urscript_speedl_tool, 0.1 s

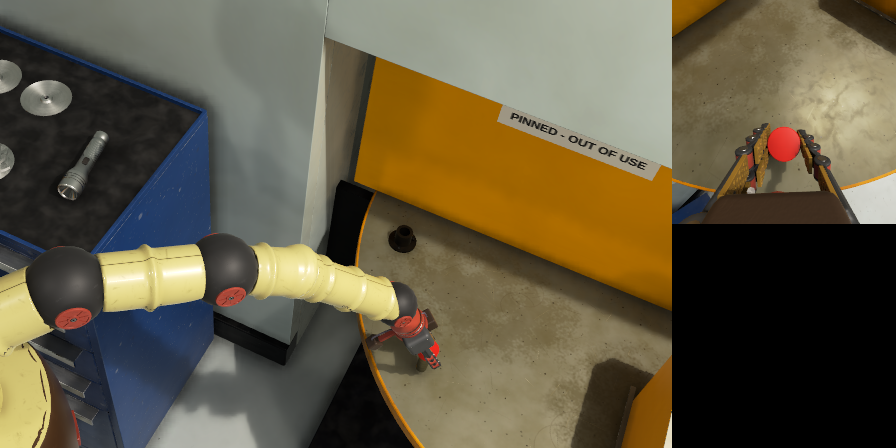R 355 1602 892, 40 90 16, 37 0 -93, 42. Camera 2304, 8 79 60, 100 -10 0

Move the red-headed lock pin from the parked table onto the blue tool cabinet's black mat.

speedl(in_tool([0.019, 0.001, -0.048, -0.01, -0.02, 0.00]), a=5)
rq_move(199)
